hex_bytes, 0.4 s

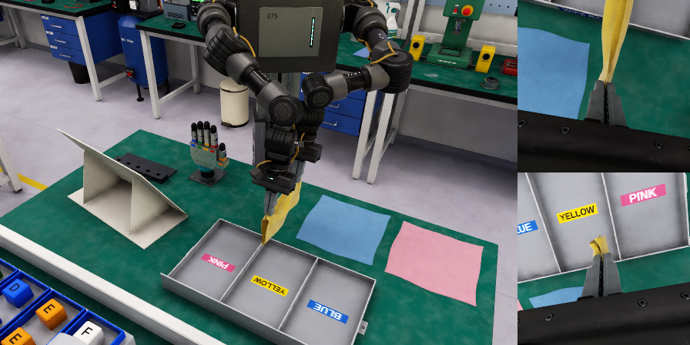R 39 741 835, -12 97 -23, -87 0 49, 2. L 128 743 988, -13 97 -22, -87 0 49, 3. Base. Camera 924, 1 59 81, 100 -1 0

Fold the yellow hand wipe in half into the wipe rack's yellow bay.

80C7E28077FD7F27DAFFF8128088028047FF7E5FD7800800800
